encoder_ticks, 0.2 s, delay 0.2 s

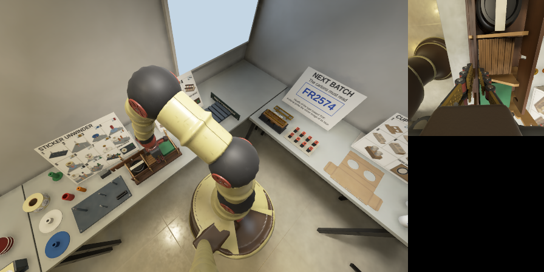R joints -16 13 41 102 0 24 -72, 477 132 107, 0 0 -100, 100 -2 0, 14. Torso joints 261. Camera 29 151 977, 39 -33 -86, -63 -77 0
1860,2199,2511,3212,2044,2316,1228,14,261

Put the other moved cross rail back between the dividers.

1862,2169,2490,3223,2044,2357,1226,22,261
